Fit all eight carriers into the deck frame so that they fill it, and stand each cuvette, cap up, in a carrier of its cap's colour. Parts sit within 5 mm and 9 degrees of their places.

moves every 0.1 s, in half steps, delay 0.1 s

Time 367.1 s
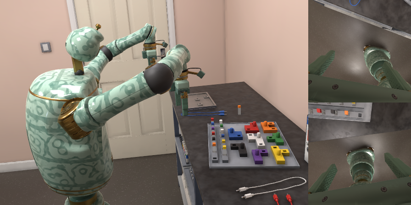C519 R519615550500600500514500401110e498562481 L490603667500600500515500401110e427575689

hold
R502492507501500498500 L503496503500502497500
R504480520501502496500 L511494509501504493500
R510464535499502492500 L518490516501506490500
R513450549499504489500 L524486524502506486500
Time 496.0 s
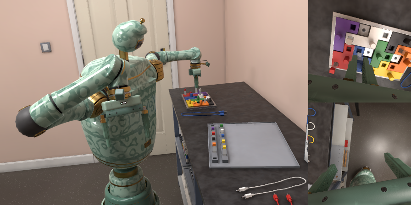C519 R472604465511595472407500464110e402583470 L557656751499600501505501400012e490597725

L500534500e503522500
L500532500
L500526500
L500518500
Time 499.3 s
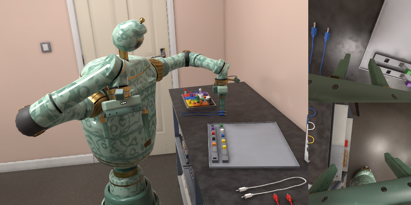C519 R472604465511595472407500464110e402583470 L578654641500600501493501400042e547598702

L475500383497508500500
L477504398500506500500e557504422
L480510416500506500500
L486514440
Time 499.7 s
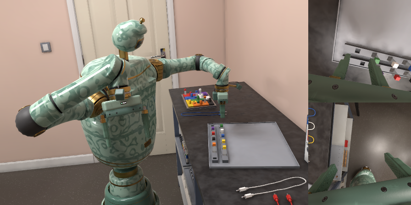C519 R472604465511595472407500464110e402583470 L573655617500600501488501401042e559599685

L490518462497502500500
L494516482
L497510495
hold
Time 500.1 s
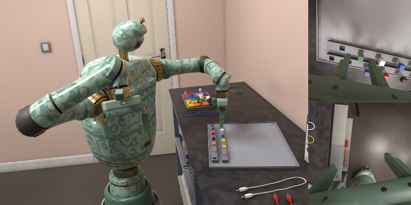C519 R472604465511595472407500464110e402583470 L572659609500600500486500401042e562601681

L500498500
L500498500
L500504500
L498514499
L498524499
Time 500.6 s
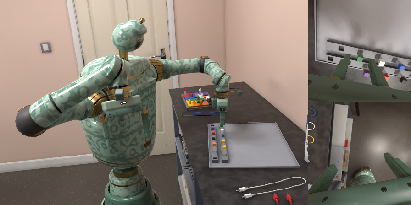C519 R472604465511595472407500464110e402583470 L572659609500600500486500401042e562602681

L498534499
L500532500
L500518500
L500506500500500500460
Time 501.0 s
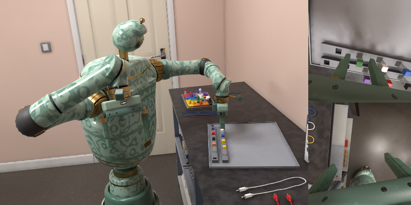C519 R472604465511595472407500464110e402583470 L572666609500600500486500401042e562605680

L499502502500500500460
L499500502500500500463
hold
hold
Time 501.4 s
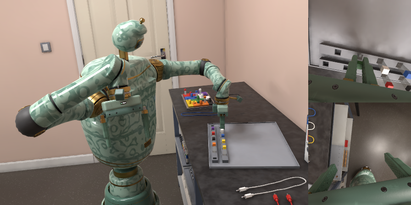C519 R472604465511595472407500464110e402583470 L572666609500600500486500401012e561605680

hold
L500488500
L500470500
L500446506
L502426513
L510424538500496500500
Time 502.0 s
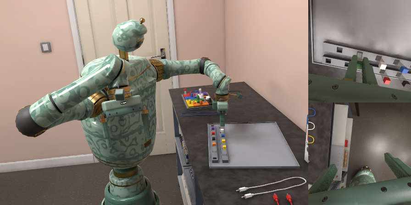C519 R472604465511595472407500464110e402583470 L572658610500600500486500401012e561600682

L520442575500492500500
L529466607500486500500
L530486621502480501500
L527496624503474500500
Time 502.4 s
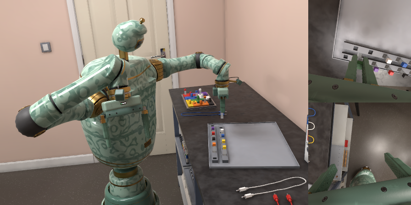C519 R472604465511595472407500464110e402583470 L576648626500600499493499400012e551596697

L523500626503470500500
L518500629500464500500
L512500630500460500500
L504500630501454498500
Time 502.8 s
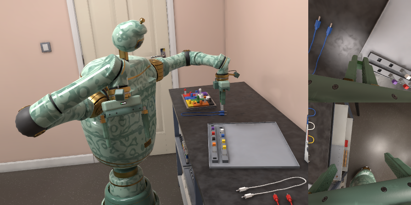C519 R472604465511595472407500464110e402583470 L580648656500600499520499402012e534595712

L495500628503450500500
L486500626502444501500e415498540
L478500626502440501500e412498535
L470500623501436498500e413494527
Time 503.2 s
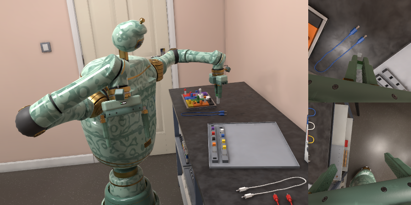C519 R472604465511595472407500464110e402583470 L578648680500600499552499415012e516593721

L463500619503434500500e415492522
L459500615502432501500e420492516
L458500606500432500500e428488509
L459498599500434500500e434488506
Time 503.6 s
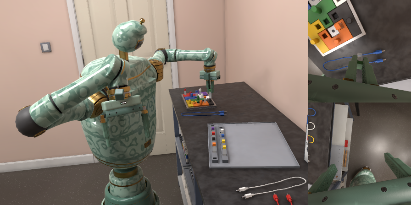C519 R472604465511595472407500464110e402583470 L570648704500600500586500449012e498591724

L458498591502438501500e442490503
L462502578502444501500e455492500
L468506565503452500500
L477512548503462500500
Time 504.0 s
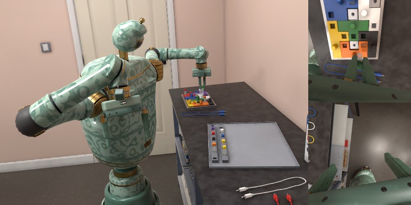C519 R472604465511595472407500464110e402583470 L561648722500600500599500490012e488590725

L485518529500476500500
L493518515500488500500
L498512506
hold
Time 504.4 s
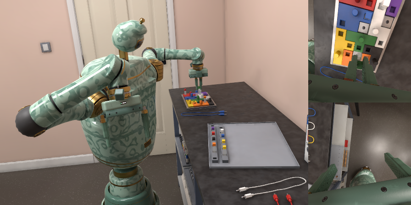C519 R472604465511595472407500464110e402583470 L558651728500600501600500506012e486590725

hold
hold
L497506503
L493514505
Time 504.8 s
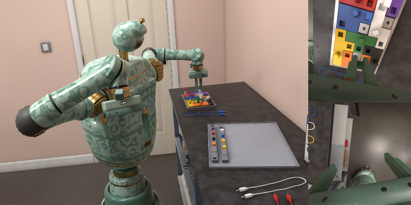C519 R472604465511595472407500464110e402583470 L558652728500600501600500506012e486590725

L495528503e494518500
L499538502e502524501
L500546500e504524501
L500546500500502500500
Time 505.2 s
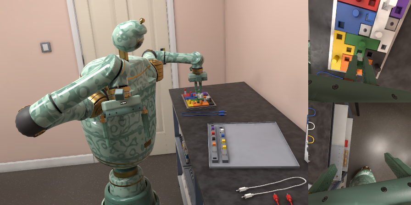C519 R472604465511595472407500464110e402583470 L557660729500600501600500506012e486594725

L500534500
L500518500
L500508500
hold
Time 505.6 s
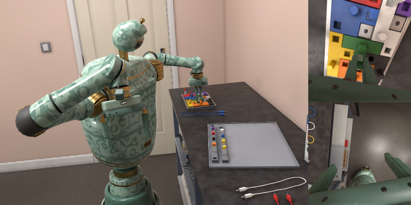C519 R472604465511595472407500464110e402583470 L558665729500600501600500505012e487596725

hold
hold
L497498500500500500516
hold
hold
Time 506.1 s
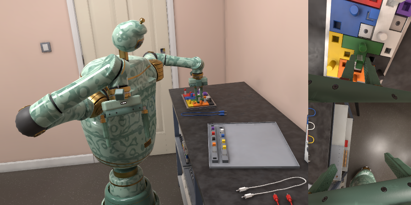C519 R472604465511595472407500464110e402583470 L557665729500600501600500505028e487595725

L500500500
L500484500
L500458500e493486499
L508444478500502500500e503480500
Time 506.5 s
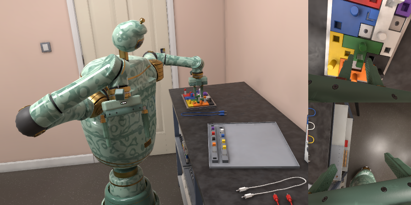C519 R472604465511595472407500464110e402583470 L557661729500600501600500505028e486594725

L521452439500506500500e521478500
L537470402500512500514e543480500
L541486382499518502500e559490499
L542494372499524502500e575498496
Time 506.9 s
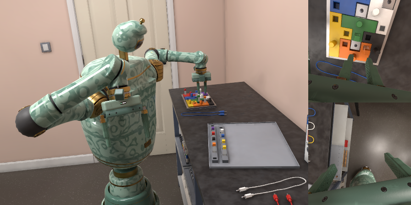C519 R472604465511595472407500464110e402583470 L564654711500600501600500497042e494590725

L537498368499528502500e580502493
L532500369500532500500e586506487
L526500366498538499500e589510479
L520500364498544499500e592512474
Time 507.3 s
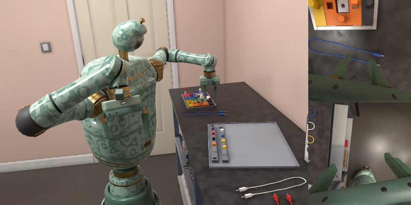C519 R472604465511595472407500464110e402583470 L572654683501600501596500474042e512591722

L509500365497550500500e593514466
L500498365499556502500e595516458
L490498365499560502500
L483498366498564499500
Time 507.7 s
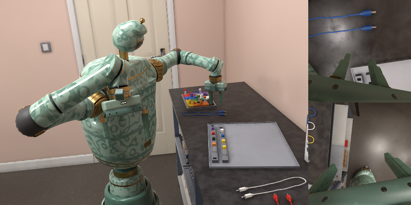C519 R472604465511595472407500464110e402583470 L573654655500600501579501439042e532595713

L476500368498568499500
L471500372497570500500
L466500378499572502500e582516415
L464498386499570502500e573510410
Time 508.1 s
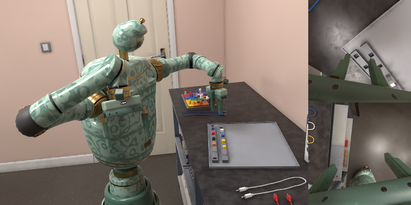C519 R472604465511595472407500464110e402583470 L568654627500600500539500408042e551599697

L464500395500566500500e563512412
L468506414497558500500e546514423
L475510431497548500500
L482514450497536500500
